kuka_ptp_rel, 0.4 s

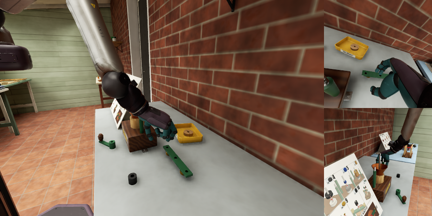R joints 55 74 -10 82 -67 -30 64, 412 -459 92, 14 16 -98, 75 -66 0, 43, tips 15 18 124, 24 76 125, 7 76 125, -10 40 66, -21 39 59. Torso joints 917. Base. Camera 98 -793 348, 67 68 -31, 71 -71 -2

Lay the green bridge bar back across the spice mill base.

PTP_REL {A1 -0.71, A2 9.18, A3 -3.43, A4 -15.82, A5 -11.99, A6 -1.59, A7 2.70}
GRIP(43.9)
